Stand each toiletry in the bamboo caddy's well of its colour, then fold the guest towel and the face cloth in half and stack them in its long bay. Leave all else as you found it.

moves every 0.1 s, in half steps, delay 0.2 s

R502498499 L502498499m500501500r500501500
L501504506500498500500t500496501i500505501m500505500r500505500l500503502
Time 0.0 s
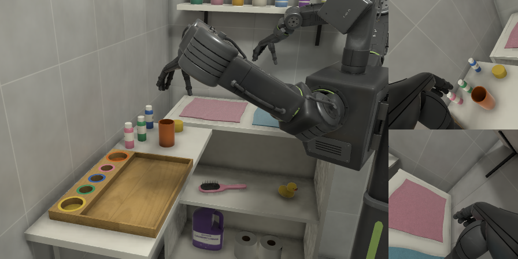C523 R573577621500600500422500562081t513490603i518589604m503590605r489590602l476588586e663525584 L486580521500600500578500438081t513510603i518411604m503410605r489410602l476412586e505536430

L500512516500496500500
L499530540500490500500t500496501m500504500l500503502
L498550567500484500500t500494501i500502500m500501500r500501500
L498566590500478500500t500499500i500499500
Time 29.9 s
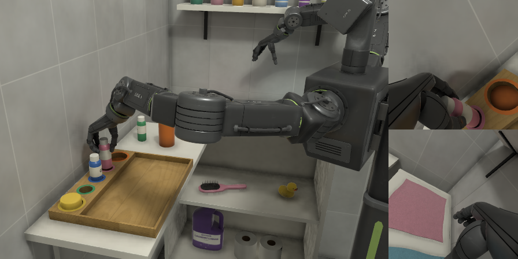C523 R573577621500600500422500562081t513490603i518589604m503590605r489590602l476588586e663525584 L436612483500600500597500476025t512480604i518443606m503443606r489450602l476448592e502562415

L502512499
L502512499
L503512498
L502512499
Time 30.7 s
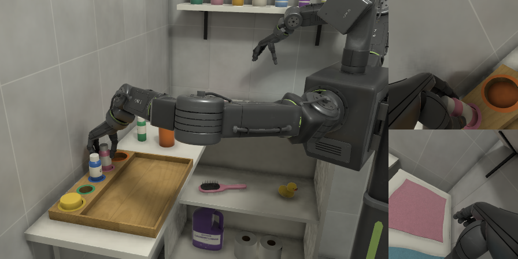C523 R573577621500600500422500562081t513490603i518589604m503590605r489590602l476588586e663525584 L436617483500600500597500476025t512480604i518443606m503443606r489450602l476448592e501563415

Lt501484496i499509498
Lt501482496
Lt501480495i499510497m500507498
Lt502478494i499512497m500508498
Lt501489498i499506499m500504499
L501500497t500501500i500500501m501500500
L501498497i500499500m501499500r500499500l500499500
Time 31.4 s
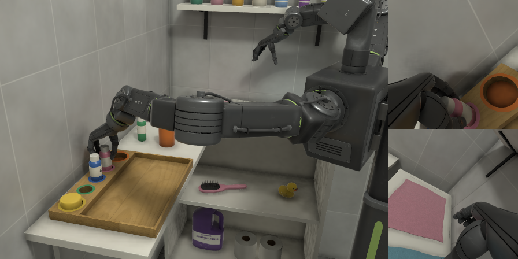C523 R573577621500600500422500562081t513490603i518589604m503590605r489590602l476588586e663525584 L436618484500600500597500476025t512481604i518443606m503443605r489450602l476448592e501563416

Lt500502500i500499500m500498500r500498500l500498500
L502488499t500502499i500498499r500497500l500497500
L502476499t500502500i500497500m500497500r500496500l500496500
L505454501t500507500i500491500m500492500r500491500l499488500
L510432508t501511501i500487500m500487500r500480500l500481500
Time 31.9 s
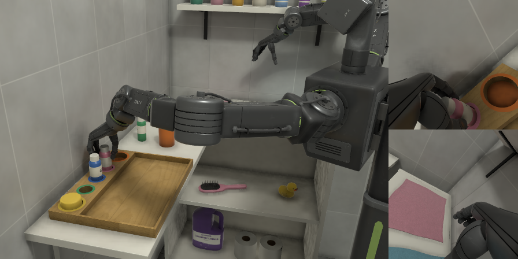C523 R573577621500600500422500562081t513490603i518589604m503590605r489590602l476588586e663525584 L436617483500600500597500476030t512484604i518441606m503441606r489448602l476446592e501563415

L524426528t501515500i500484499m500484499r500481501l499480499
L543442556t500516500i499483499m500483499r500478500l501484497
L563464581t500514499i499487500m500485500r500485499l501489496
L574484595r500488499l501491496e484470554
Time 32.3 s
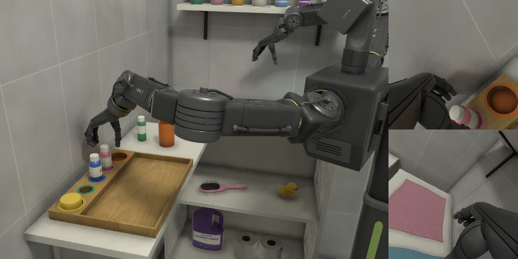C523 R573576621500600500422500562081t513490603i518589604m503590605r489590602l476588586e663525584 L438607486500600500597500476059t513497605i518425606m503425605r489428603l475424591e502561415

L581494603i500496499e482468567
L582498605e483468573
L583498606r500499500e486466581
L583498606
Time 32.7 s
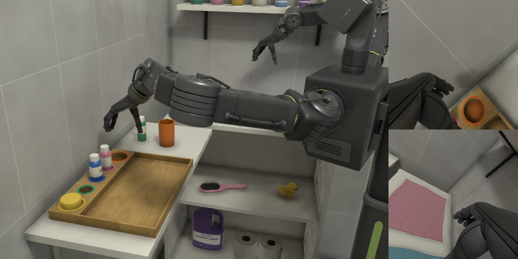C523 R573577621500600500422500562081t513490603i518589604m503590605r489590602l476588586e663525584 L450604503500600500597500476081t513508604i517415606m503413606r489413602l476414587e499556424

L583500606
L585502605e501460602
L580504601e508460605
L576504594e513464602
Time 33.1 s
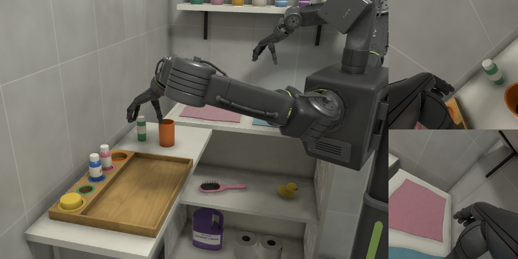C523 R573577621500600500422500562081t513490603i518589604m503590605r489590602l476588586e663525584 L463604521500600500597500476081t513508604i517416606m503413606r489413602l476414587e497551438

L561508578e515474587
L544514553e515480563
L524512528e511486538
hold
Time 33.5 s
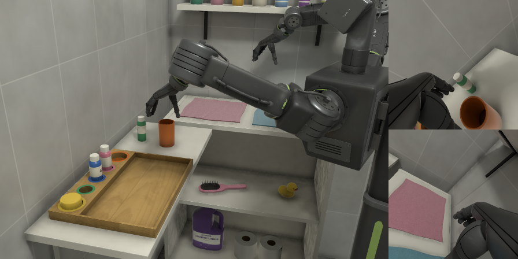C523 R573577621500600500422500562081t513490603i518589604m503590605r489590602l476588586e663525584 L475605538500600500597500476081t513508604i517416606m503413606r489413602l476414587e498545456

hold
hold
L501500497
hold
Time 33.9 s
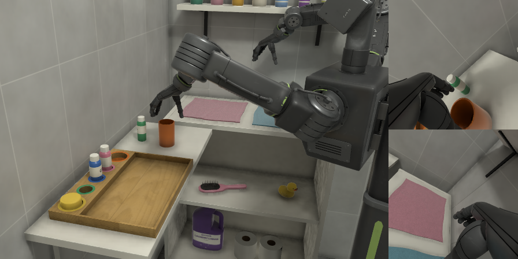C523 R573577621500600500422500562081t513490603i518589604m503590605r489590602l476588586e663525584 L477607540500600500597500476081t513508604i517416606m503413606r489413602l476414587e500543460

hold
hold
L500500496
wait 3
L499508498t500495501i500499500m500502500r500503500l500502501
L498520497t500489501i500504500m500508500r500508500l500506503
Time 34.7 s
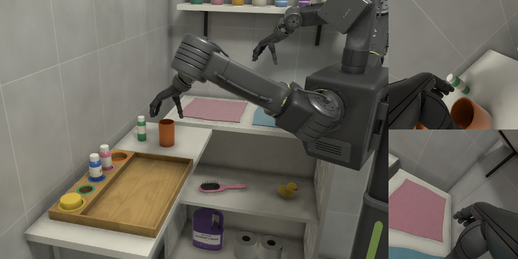C523 R573577621500600500422500562081t513490603i518589604m503590605r489590602l476588586e663525584 L477607540500600500597500476081t513508604i517416606m503413606r489413602l476414587e499543460

L497540495t500486500i500508499m500511499r500512500l500510504
L497554495t500489500i500508499m500511500r500512500l500511503
L497552495t500490500i500508499m500512500r500512500l500512502
L498540497t500494500i500511500m500512500r500511500l500508500
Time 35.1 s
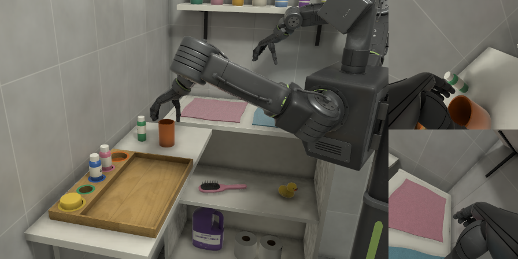C523 R573577621500600500422500562081t513490603i518589604m503590605r489590602l476588586e663525584 L477610540500600500597500476065t513498605i517421606m503421605r489421602l477421590e499544460

L500524496t500499500i500510500m500502500r500505500l500503499
L501512497t500492499i500501500r500501500l500498499
Lt501482498i500501500
Lt502477497i500505500m500503499r500499500
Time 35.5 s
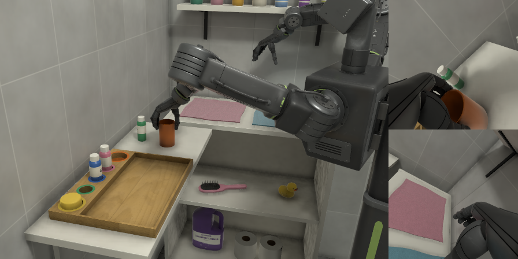C523 R573577621500600500422500562081t513490603i518589604m503590605r489590602l476588586e663525584 L476618539500600500597500476051t513494605i517431605m503430605r489434602l477433592e497548461

Lt502481498i500508500m500505499l500499500
Li500512500m501509499r500501500l500501500
Li500513499
L501498497
L501486497i499512499m500508499e504488500
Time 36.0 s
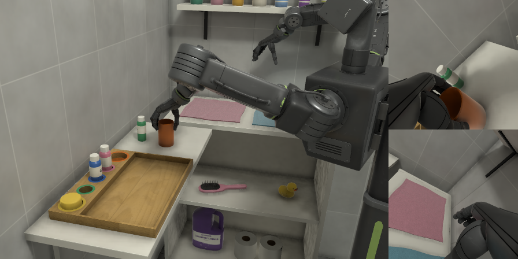C523 R573577621500600500422500562081t513490603i518589604m503590605r489590602l476588586e663525584 L476618539500600500597500476049t513489604i518427605m503428605r489433602l477432592e497548461

L496470493
L481450476
L461438456
L439444434
L423460418t500481497i500510499e498500419
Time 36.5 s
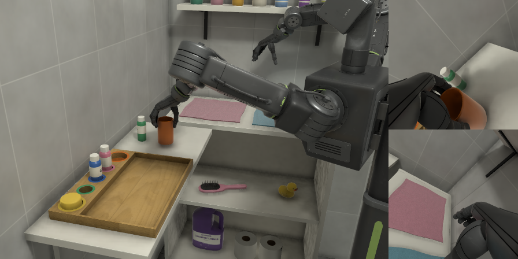C523 R573577621500600500422500562081t513490603i518589604m503590605r489590602l476588586e663525584 L475614538500600500597500476049t513490605i518428605m503429605r489434602l477432592e498546460

L414478407e498510415
L412488404
L412496404e495538421
L413500406
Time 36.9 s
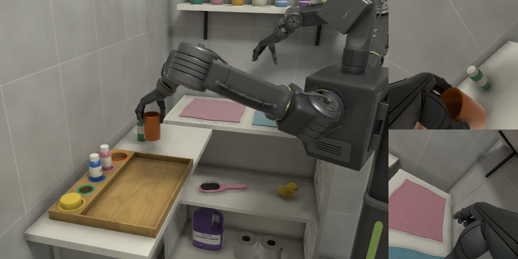C523 R573577621500600500422500562081t513490603i518589604m503590605r489590602l476588586e663525584 L463607526500600500597500476049t513490605i518428605m503429605r489434602l477432592e498545446

L416504411
L425508419
L446512442e498536469
L468514463
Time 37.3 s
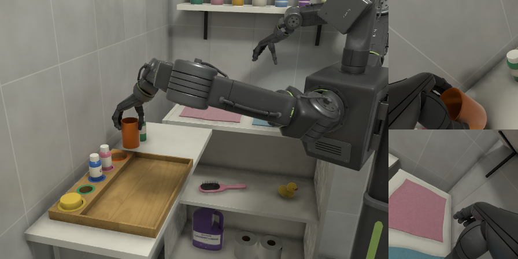C523 R573577621500600500422500562081t513490603i518589604m503590605r489590602l476588586e663525584 L448607510500600500597500476049t513490605i518428605m503429605r489434602l477432592e498552433

L487510482
hold
L501500497
hold
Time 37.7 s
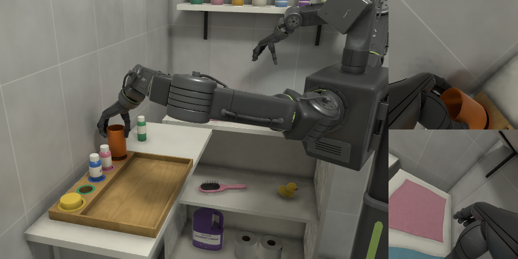C523 R573577621500600500422500562081t513490603i518589604m503590605r489590602l476588586e663525584 L441609502500600500597500476049t512490605i518428605m503429605r489434602l477432592e498557428

hold
L502500499
L504504500
L504508500
L503512498
L503512498
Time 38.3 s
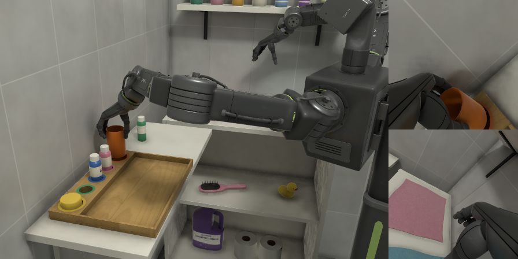C523 R573577621500600500422500562081t513490603i518589604m503590605r489590602l476588586e663525584 L441609501500600500597500476049t512490605i518428605m503429605r489434602l477432592e498557428

L503514498t502482497i499511500m501507499
L502512499
L502512499
L502512499
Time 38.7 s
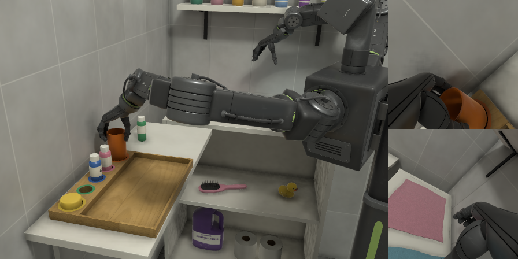C523 R573577621500600500422500562081t513490603i518589604m503590605r489590602l476588586e663525584 L441612501500600500597500476049t513490605i518428605m503428605r489434602l477432592e497558427

L502512499
L502514499
L502512499
L502510499
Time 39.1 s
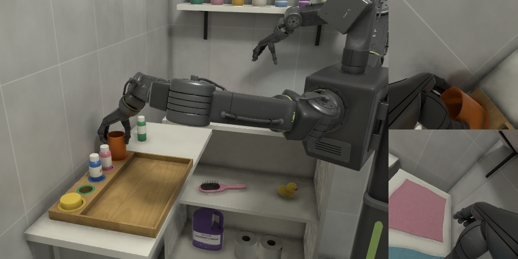C523 R573577621500600500422500562081t513490603i518589604m503590605r489590602l476588586e663525584 L441614501500600500597500476049t513490605i517428605m503428605r489434602l477432592e497559428

hold
hold
L502500499t500486498i499508499m500505499
L502498499t500495500i500503500m500502500
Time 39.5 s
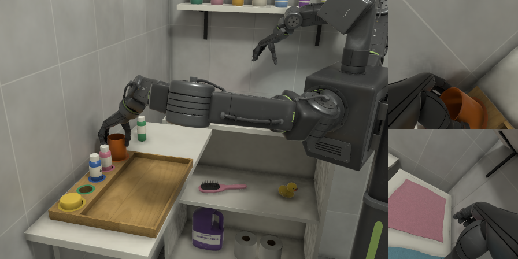C523 R573577621500600500422500562081t513490603i518589604m503590605r489590602l476588586e663525584 L441616501500600500597500476049t513490605i517428605m503428605r489434602l477432592e497559428

Lt500501500i500499500m500499500r500499500l500499500
L502494499t500501500i500499500r500498500l500498500
L502482499t500502500i500498500m500498500r500497500l500497500
L503468501t500502500i500498500m500498500r500497500l500497500
L506446513t500507500i500495500m500495500r500493500l500493499
L512432532t500509500i500494500m500494500r500489500l500491498
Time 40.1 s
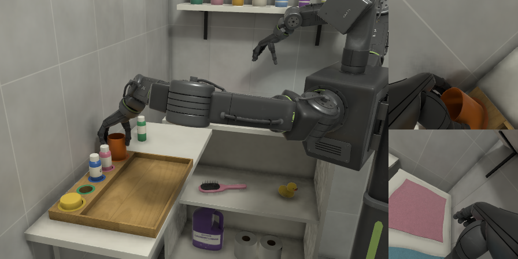C523 R573577621500600500422500562081t513490603i518589604m503590605r489590602l476588586e663525584 L441615501500600500597500476054t513492605i517425605m503426605r489432602l477430592e497559428

L520438565t500507500i500497500m500496500e495464554
L528454593e493462581
L533478613t499501500i500501500
L536490621l500499500
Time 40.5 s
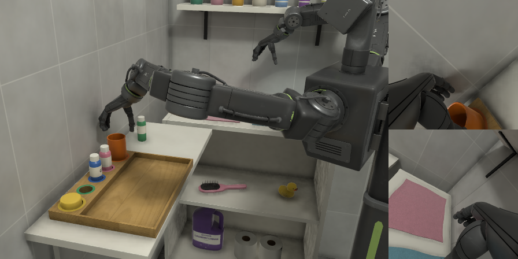C523 R573576620500600500422500562081t513490603i518589604m503590605r489590602l476588586e663525584 L443605508500600500597500476067t513500605i518420605m503421605r489421602l477421590e497555431

L537498623
L537500623
L534504615e509500611
L532508602e514502601
